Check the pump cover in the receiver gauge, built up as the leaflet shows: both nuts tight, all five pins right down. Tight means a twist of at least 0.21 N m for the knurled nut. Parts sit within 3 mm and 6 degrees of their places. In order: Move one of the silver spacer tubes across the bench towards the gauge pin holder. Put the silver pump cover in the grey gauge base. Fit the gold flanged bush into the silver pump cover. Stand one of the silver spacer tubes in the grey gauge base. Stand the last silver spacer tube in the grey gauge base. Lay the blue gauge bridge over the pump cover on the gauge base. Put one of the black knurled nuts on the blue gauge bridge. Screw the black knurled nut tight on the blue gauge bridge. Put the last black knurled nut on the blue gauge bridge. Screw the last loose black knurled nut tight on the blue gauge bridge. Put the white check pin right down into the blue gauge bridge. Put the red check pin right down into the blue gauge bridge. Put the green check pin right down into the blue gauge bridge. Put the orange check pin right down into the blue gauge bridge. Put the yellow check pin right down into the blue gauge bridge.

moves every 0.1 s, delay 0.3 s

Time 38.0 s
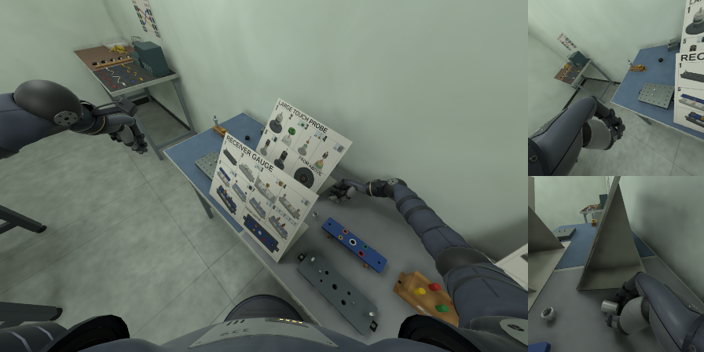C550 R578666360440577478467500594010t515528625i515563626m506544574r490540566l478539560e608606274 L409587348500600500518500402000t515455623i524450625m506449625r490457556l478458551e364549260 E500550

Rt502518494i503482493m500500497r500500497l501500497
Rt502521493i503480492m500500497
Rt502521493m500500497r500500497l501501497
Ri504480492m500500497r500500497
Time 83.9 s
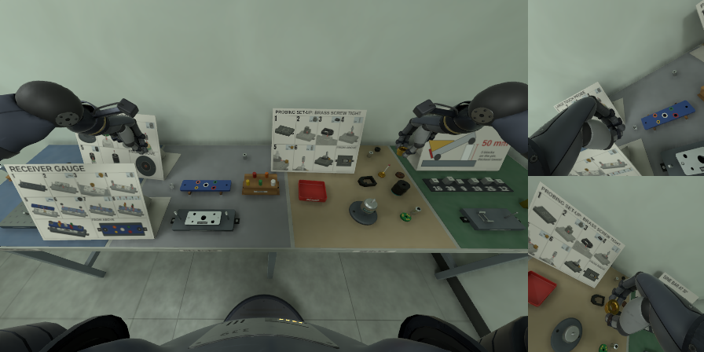C550 R602589354500600500515500599020t515527624i524563626m506561625r490542556l478541551e636557258 L409588348500600500518500402000t515455623i524450625m506449625r490457556l478458551e364549260 E500550

R459500512500494500500
R470500509500495500500t501519494m500493497r500501500
R481500505500497501500
R491500502
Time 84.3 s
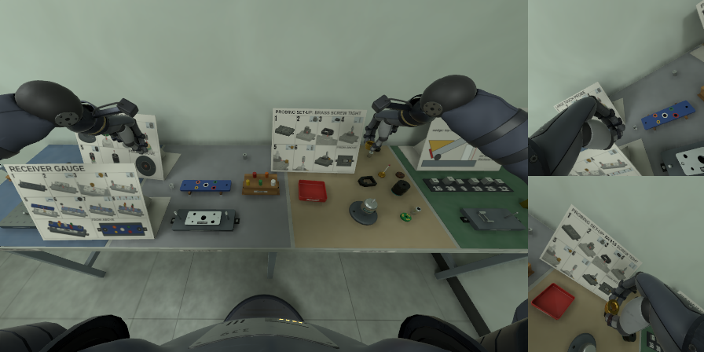C550 R581589360501600500504500600019t515527624i524563626m506561625r490542556l478541551e630560273 L409588348500600500518500402000t515455623i524450625m506449625r490457556l478458551e365549260 E500550

hold
hold
hold
hold
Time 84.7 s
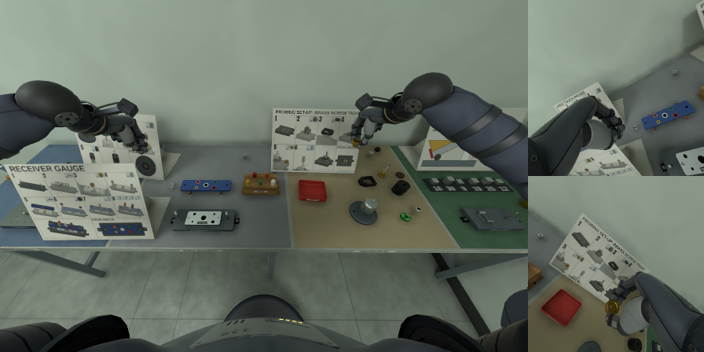C550 R573590363500600500501500600019t515528624i524563626m507561625r490543556l478541551e626562280 L409587348500600500518500402000t515455623i524450625m506449625r490457556l478458551e364549260 E500550

B500500503
B500500508
B500500515
B500500522
R498500500 B500500528
